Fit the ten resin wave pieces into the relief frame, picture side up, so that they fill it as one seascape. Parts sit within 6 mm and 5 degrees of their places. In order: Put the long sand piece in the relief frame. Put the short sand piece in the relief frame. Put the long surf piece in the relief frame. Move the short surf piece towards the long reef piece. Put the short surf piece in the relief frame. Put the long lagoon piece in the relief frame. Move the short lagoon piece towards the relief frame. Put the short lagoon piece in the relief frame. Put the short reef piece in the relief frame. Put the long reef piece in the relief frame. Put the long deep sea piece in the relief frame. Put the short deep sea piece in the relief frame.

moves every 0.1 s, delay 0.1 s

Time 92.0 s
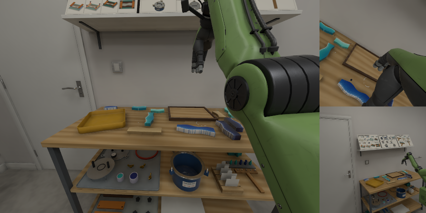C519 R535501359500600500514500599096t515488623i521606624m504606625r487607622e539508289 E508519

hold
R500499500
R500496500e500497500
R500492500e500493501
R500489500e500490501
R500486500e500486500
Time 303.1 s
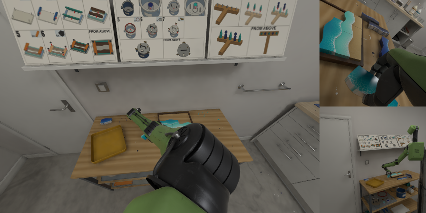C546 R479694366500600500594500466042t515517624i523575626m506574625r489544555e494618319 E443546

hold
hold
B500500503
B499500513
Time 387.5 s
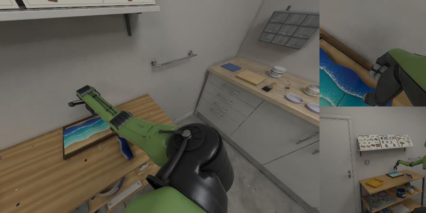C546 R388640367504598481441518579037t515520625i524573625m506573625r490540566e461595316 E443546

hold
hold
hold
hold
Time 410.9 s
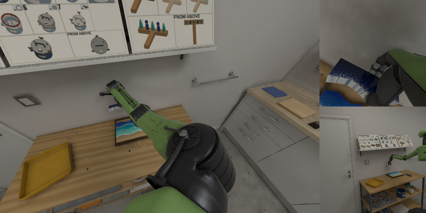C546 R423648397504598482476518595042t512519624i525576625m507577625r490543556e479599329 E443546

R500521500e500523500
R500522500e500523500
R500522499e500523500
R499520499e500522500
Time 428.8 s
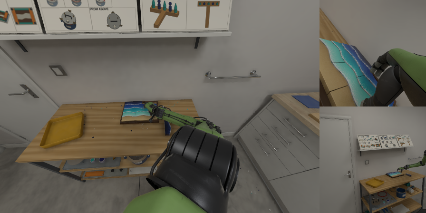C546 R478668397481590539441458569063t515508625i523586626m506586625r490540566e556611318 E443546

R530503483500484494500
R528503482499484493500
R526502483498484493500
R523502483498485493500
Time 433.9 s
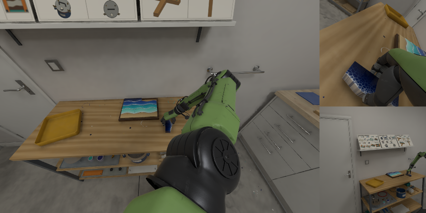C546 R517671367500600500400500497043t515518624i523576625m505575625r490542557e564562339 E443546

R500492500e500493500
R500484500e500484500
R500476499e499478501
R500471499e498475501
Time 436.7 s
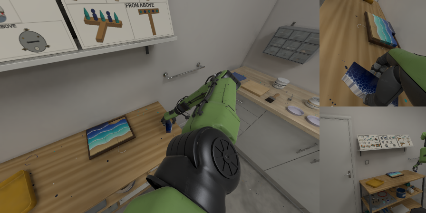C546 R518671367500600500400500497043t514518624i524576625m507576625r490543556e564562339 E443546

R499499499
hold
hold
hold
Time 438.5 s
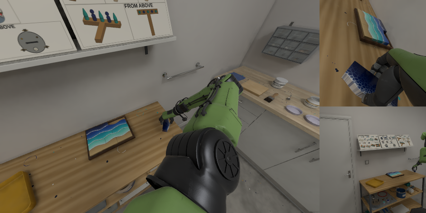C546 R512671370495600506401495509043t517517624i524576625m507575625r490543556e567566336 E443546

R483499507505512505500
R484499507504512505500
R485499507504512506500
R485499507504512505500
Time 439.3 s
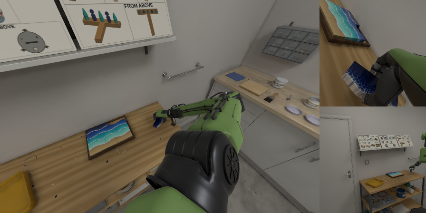C546 R499670376486597520411479540043t516517624i524576625m506575625r490543556e573581328 E443546

R486499506502512504500t502540486i498479495
R484499505502512504500
R481499506501514505500
R478499507501516505500
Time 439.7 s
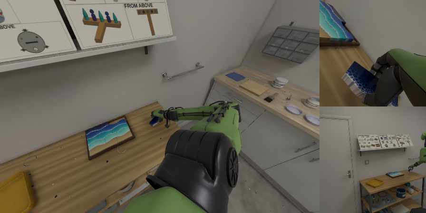C546 R493670379484596525420473554043t516517624i524576625m506575625r490543556e572590323 E443546

R476499508500518505500
R474499508500518504500
R471500509499517503500
R467500509497517503500
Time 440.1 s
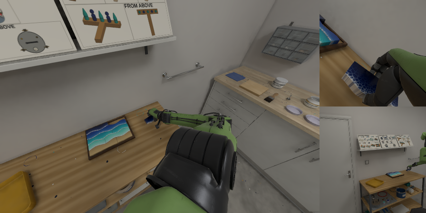C546 R484670382485595529438468571043t515517624i524576625m506575625r490543556e566605317 E443546

R463500508495516502500t502539487i498480495
R459497506494515501500
R455494505493512499500
R452490504492510498500
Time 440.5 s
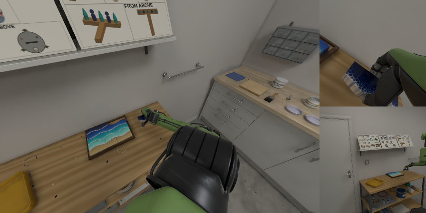C546 R469671385488596526457472586043t515517624i523576625m506575625r490543556e548620312 E443546

R452488503491507497500
R452486502491504496500
R452484500491501496500
R452480499491500496500
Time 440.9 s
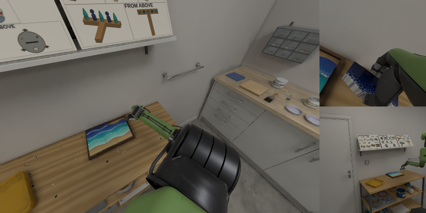C546 R450667386494599515465484593043t515517624i523576625m506575625r490543556e522626313 E443546

R454476499491498495500
R456473499491497495500
R457472497492495496500
R460470496493494496500
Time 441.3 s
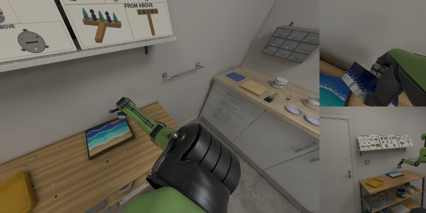C546 R431658386501600501463499593043t515518624i523576625m506575625r490543556e498621317 E443546

R462468497494493496500
R465466499495493497500
R469467500496494498500
R475469501497495499500
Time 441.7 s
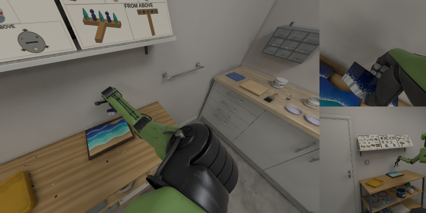C546 R416646384506599492455510589043t515518624i523576625m506575625r490543556e480609321 E443546

R482475501498496499500
R489482500499497500500
R496490499
R499496499
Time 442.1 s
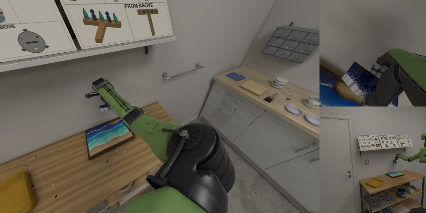C546 R408636385508599489450514585043t514518624i523576625m506575625r490543556e472599323 E443546

hold
hold
R500500500
R500503500e500504500
R500509500e500510500
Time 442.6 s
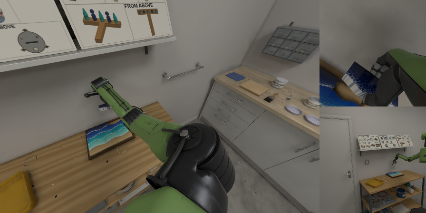C546 R407635385508599489449514585043t514518624i523576625m506575625r490543556e472599323 E443546

R501517500e500517500
R500523500e500521500
R500526500e500523500
R500525499e500523500
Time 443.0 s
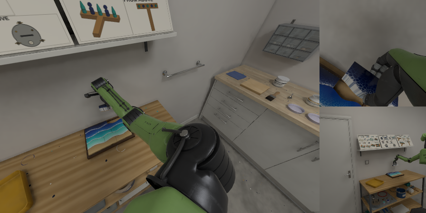C546 R407636385508599489449513585043t514518624i523576625m506575625r490543556e472599323 E443546

R501521499e500521500
R500518499e500519500
R500516500e499518501
R500518500e499519501
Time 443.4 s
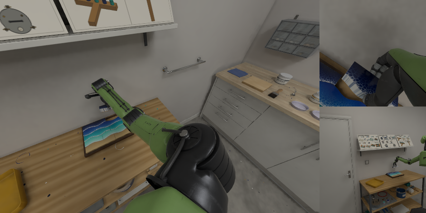C546 R407637385508599489449514585043t514518624i523576625m506575625r490543556e472600323 E443546

R500518500e500520501
R500519500e500521501
R501521500e500522500
R501521500e500521500
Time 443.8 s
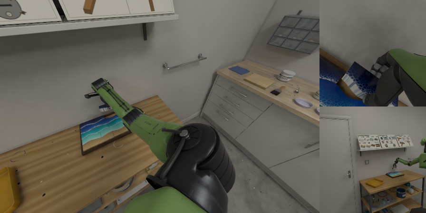C546 R407636385508599489449513585043t514518624i523576625m506575625r490543556e472599323 E443546

R501520500e500520500
R500518500e499519500
R500518499e499520500
R500517499e499520501
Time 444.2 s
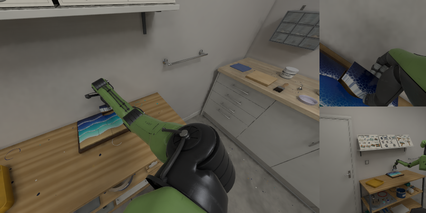C546 R407637385508599489449514585043t514518624i523576625m506575625r490543556e472599323 E443546

R500512499e499518501
R500505500
Rt504539486m499479492
hold
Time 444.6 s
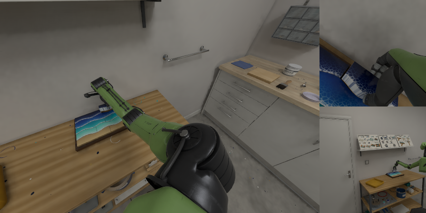C546 R407635385508599489449514585043t514518624i523576625m506575625r490543556e472599323 E443546

hold
hold
hold
R500501500
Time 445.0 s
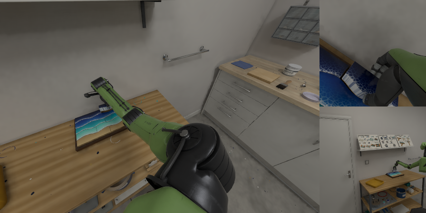C546 R407635385508599489449513585043t515518624i523576625m506575625r490543556e472599323 E443546

R499501501500499500500
R498501501501498500500
R498501501501498500500
R499502501
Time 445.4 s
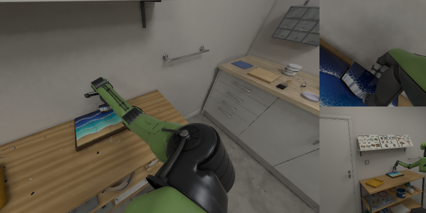C546 R407636385508599490448513584043t515518624i523576625m506575625r490543556e471598323 E443546

R499502501
R499501501501499500500
R499501501
R499501501
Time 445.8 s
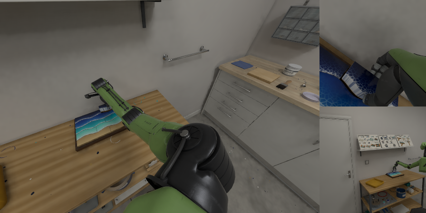C546 R406637386508599491447512584043t515518624i523576625m506575625r490543556e471598323 E443546

R499501501500500500500
R499500501
hold
hold
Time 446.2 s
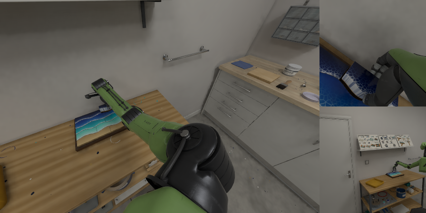C546 R406637386508599491447512584043t515518624i523576625m506575625r490543556e471598323 E443546

hold
R500500499
R500501499
R500502499501500501500
R501503499
R501503499
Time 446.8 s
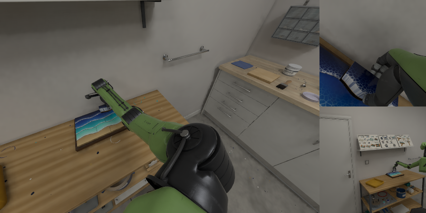C546 R406638386508599491447512584043t515518624i523576625m506575625r490543556e471598323 E443546

R500503499
R499503499
R499503499
R500502500
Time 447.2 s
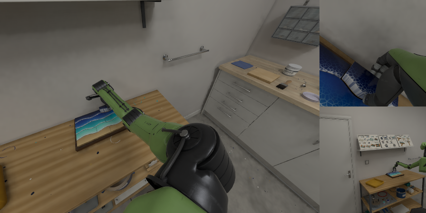C546 R406640386507599491447511584043t515518624i523576625m506575625r490543556e471599323 E443546

R500502500
R500502500
R500502500
R500502499
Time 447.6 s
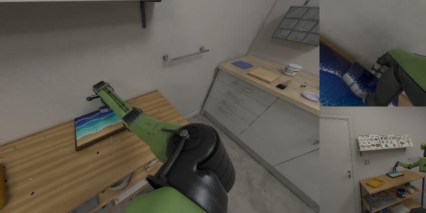C546 R406641386507599491447511584043t515518624i523576625m506575625r490543556e471599323 E443546

hold
R500500499
hold
R499499499
hold
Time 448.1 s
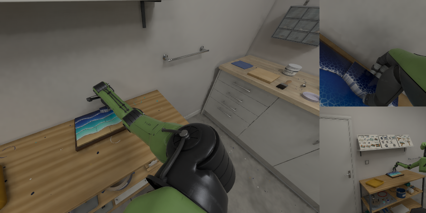C546 R406642386507599491446511584043t515518624i523576625m506575625r490543556e471600322 E443546

R499499500
hold
R499500499
hold
R499499499500499500500
hold
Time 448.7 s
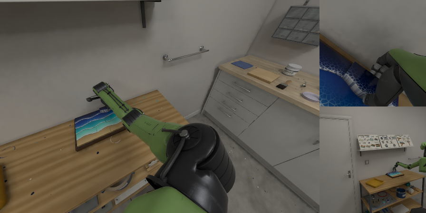C546 R405642385507599491446511584043t515518624i523576625m506575625r490543556e471600322 E443546

hold
R499500499t504540486i499479495m500478492
hold
R499501498
R499501498500500500500
R499501498
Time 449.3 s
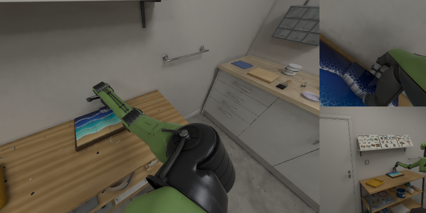C546 R405642386507599491446511583043t515517624i524576625m506575625r490543556e471600322 E443546

R499501499
Rt503539487i498480495m499479492
R498502499
R498502498
